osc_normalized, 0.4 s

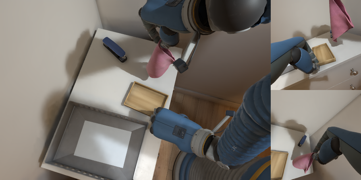R 726 179 297, 3 -17 -99, 97 22 -1, 0, tips 26 63 197, 31 88 198, 11 72 101, -18 69 90. L 538 252 31, 32 -4 -95, -72 -66 -22, 0, tips 26 -62 198, 30 -88 201, 11 -72 101, -19 -69 90. Camera 469 417 817, 27 -15 -95, -49 -87 0

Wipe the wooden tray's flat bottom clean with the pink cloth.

[-0.001, -0.002, 0.002, -0.003, -0.009, 0.002, 1.00, -0.001, -0.032, 0.013, -0.002, 0.031, 0.012, 0.000, 0.000, 0.008, 0.000, 0.000, 0.008, 0.000, 0.000, 0.000, 0.000, 0.000, 0.000, 1.00, 0.000, 0.000, 0.000, 0.000, 0.000, 0.000, 0.000, 0.000, 0.000, 0.000, 0.000, 0.000]
